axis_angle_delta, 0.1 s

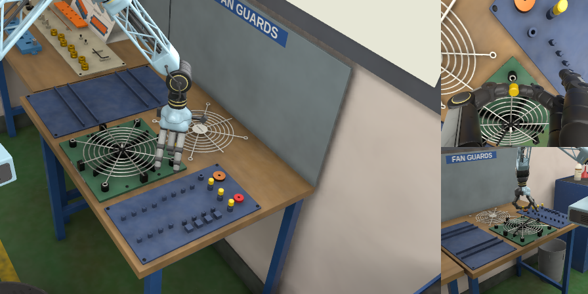R 705 -108 78, -4 -4 -100, -79 -62 5, 12, tips 0 -20 157, 30 97 175, 0 15 160, -30 103 173. Camera -142 -1101 1164, 57 53 -63, 74 -67 11

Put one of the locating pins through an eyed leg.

position: -0.2 0.5 -1.2; rotation: 0.22 0.96 0.15 0.3; gripper: 0.0; thumb: 0.0 0.7 -0.3; index: 0.0 -0.2 0.1; middle: 0.0 -1.2 -0.6; ring: 0.0 0.0 0.0
